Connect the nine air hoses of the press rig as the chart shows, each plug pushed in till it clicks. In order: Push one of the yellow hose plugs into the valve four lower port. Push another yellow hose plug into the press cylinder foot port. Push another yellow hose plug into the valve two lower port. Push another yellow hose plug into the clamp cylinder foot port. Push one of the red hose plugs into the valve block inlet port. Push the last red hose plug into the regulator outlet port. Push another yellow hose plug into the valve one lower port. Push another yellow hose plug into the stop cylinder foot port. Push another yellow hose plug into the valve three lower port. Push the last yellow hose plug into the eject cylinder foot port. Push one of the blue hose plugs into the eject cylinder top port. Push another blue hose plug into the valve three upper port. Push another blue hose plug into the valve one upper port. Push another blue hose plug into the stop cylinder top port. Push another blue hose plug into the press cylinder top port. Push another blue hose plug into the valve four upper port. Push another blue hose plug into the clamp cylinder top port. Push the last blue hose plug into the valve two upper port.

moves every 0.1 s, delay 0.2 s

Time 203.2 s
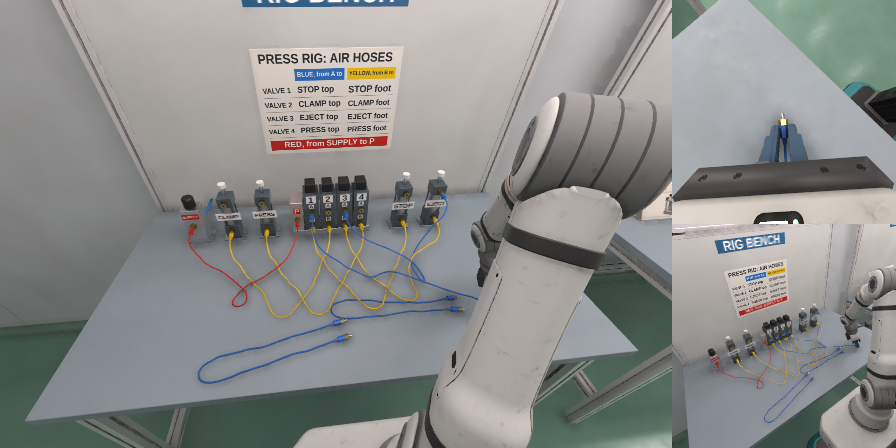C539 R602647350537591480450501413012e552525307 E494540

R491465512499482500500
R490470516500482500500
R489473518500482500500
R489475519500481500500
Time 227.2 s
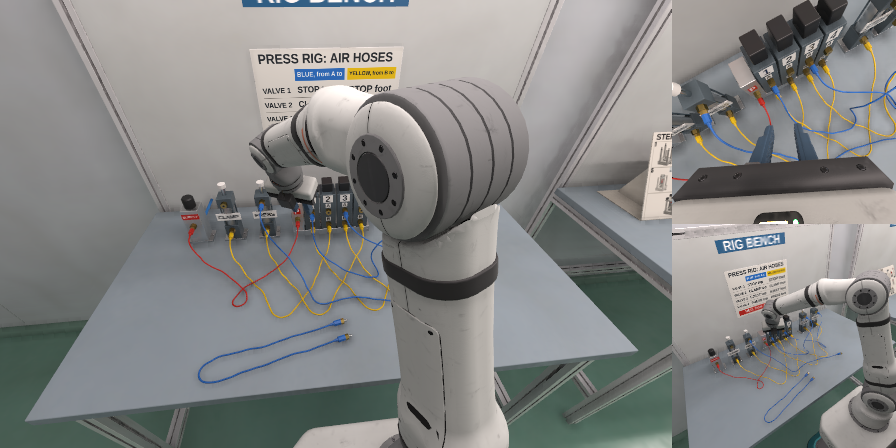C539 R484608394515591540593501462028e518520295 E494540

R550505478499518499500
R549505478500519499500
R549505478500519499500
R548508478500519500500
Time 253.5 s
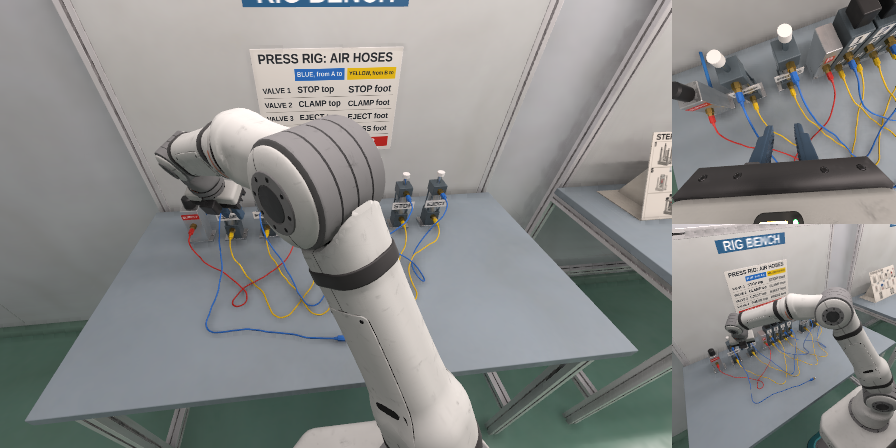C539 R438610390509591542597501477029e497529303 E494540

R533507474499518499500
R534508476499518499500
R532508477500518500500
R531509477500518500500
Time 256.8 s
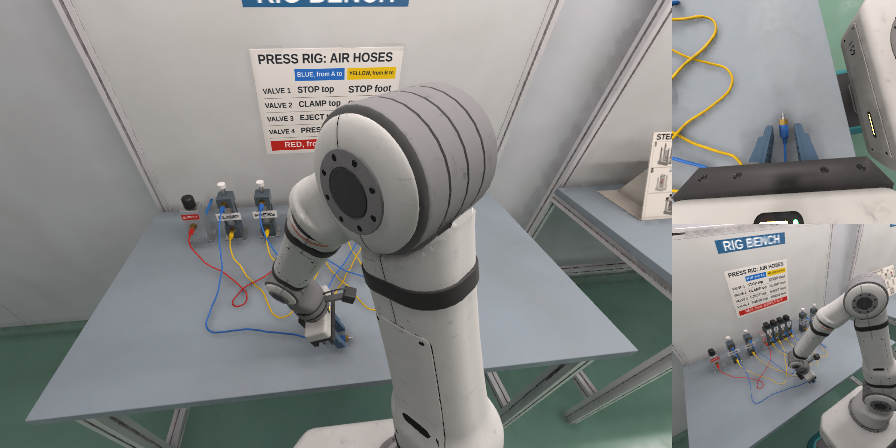C539 R502655334542591501500501400029e509523297 E494540

hold
R500500499500500500471
hold
hold
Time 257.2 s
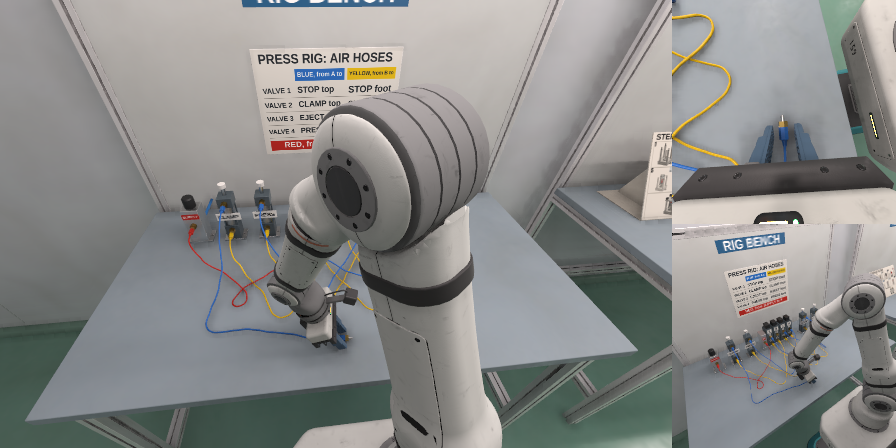C539 R503656334542591501500501400029e509523298 E494540

hold
hold
hold
hold
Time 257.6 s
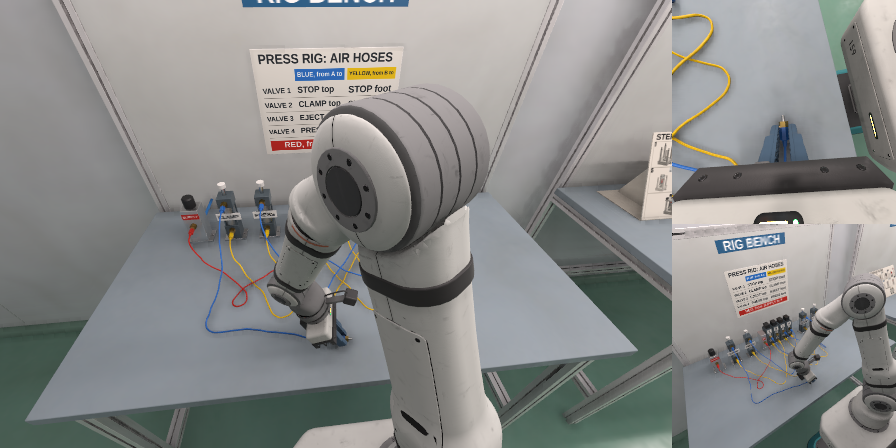C539 R503656334542591501500501400012e509523297 E494540

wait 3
R500491501500498500500
R500481503500496500500
R500469506500493500500
R499460510500489500500
R497458516500486500500
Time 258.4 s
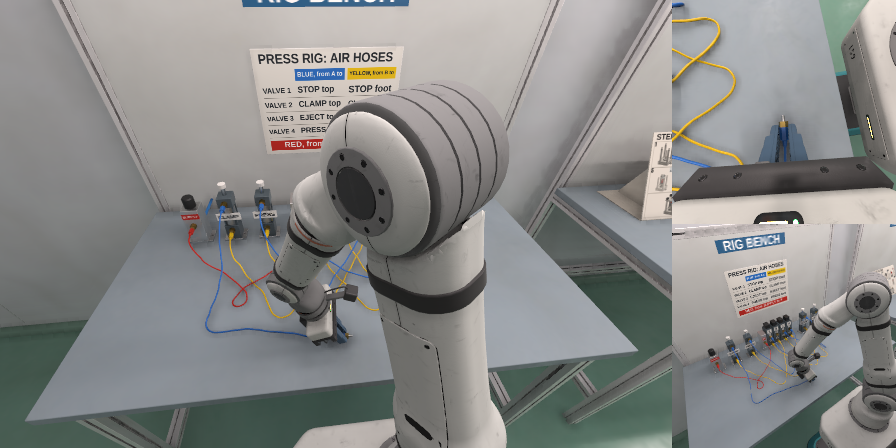C539 R503650335542591503504501400012e514520292 E494540

R495462522500484500500
R494469526500483499500
R495476527500482499500
R496480528500482500500
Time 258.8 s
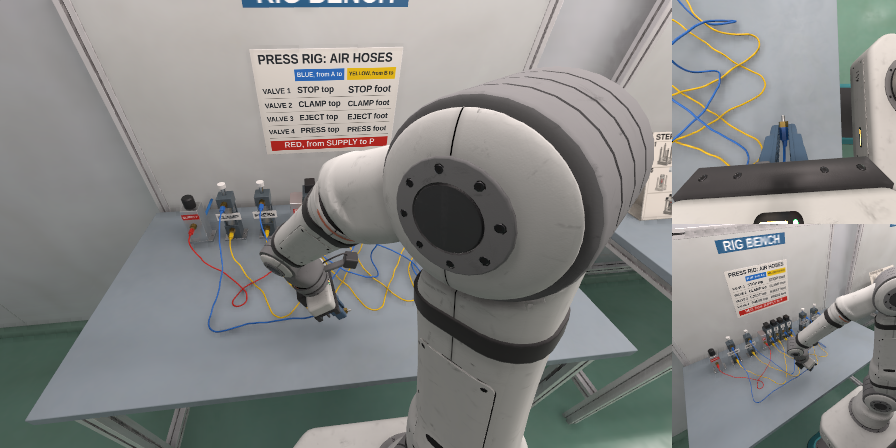C539 R501633343540591512526501403012e522517283 E494540

R496483529501483500500
R496486529501483500500
R497489529500483500500
R497491527500483500500
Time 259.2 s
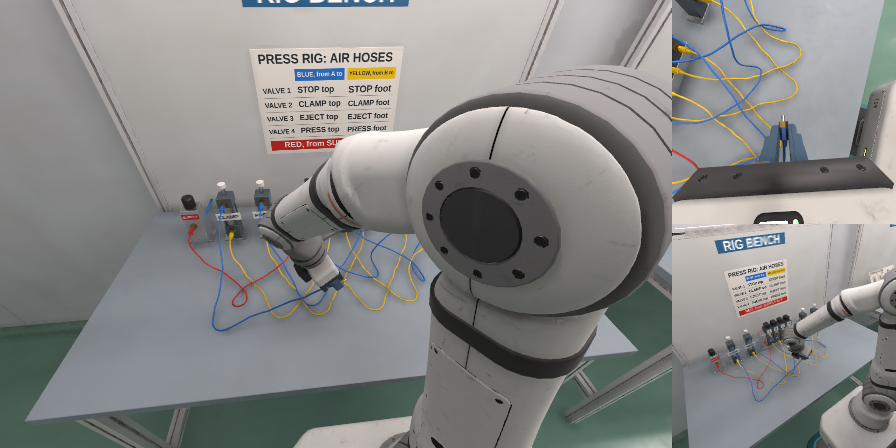C539 R499625355536591522550501413012e523517283 E494540

R497493525501483500500
R497493525501482500500
R498494526500483500500
R498494526500483500500
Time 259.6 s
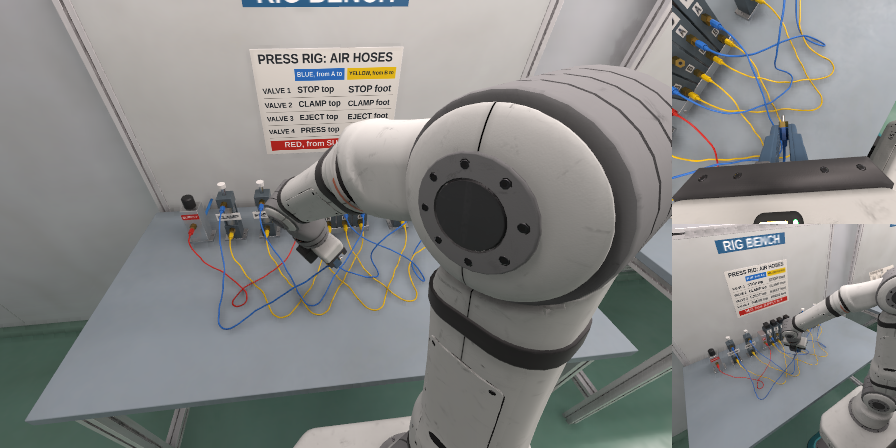C539 R498621367529591530571501429012e523517284 E494540

R498494526501483500500
R497495527501483500500
R497497527500483500500
R497500526500483500500
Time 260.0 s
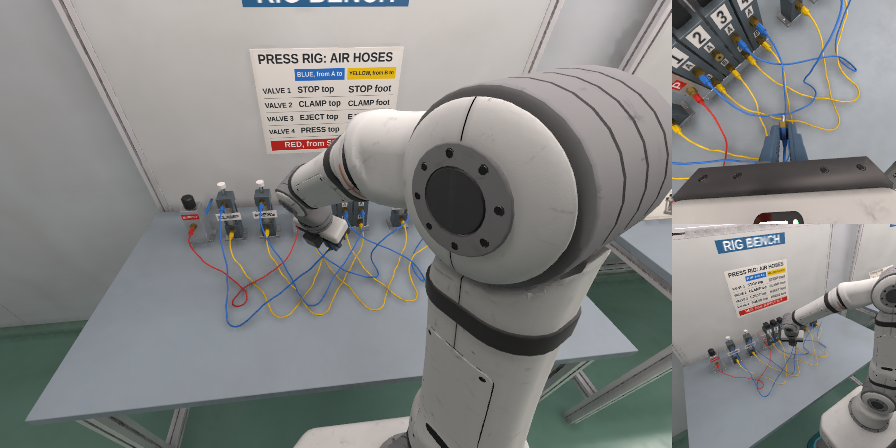C539 R498618379520591537586501450012e523518288 E494540

R498502525501482500500
R498504526501482500500
R498507527500483500500
R498509531500483500500
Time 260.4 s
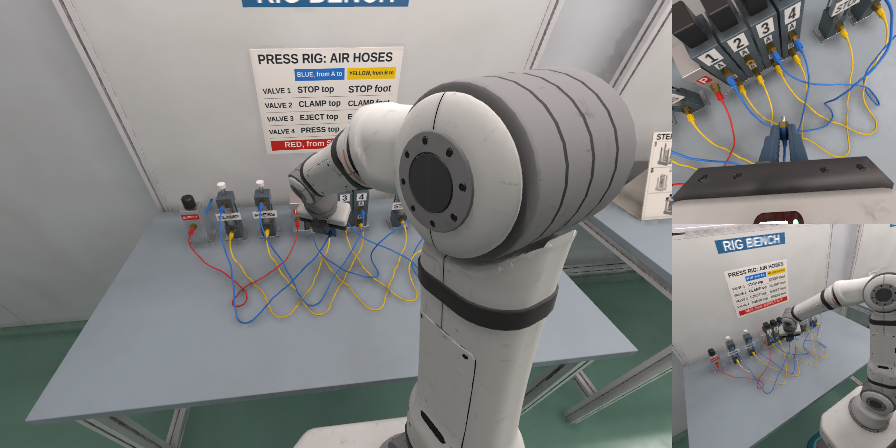C539 R496619390510591541597501474012e522519294 E494540

R499512534500483500500
R498518535500484500500
R497522534500486500500
R497520529501491500500
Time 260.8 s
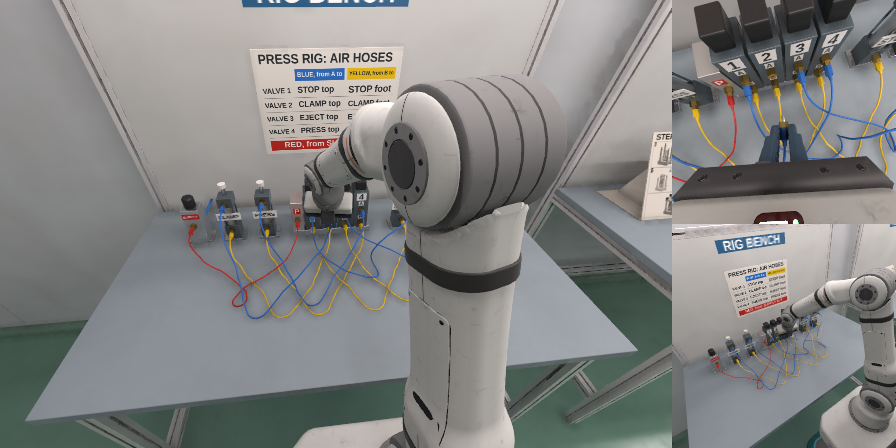C539 R496624404500591542600501499012e520523306 E494540

R498515524
R498509517
R499504512500500500500
R500501506
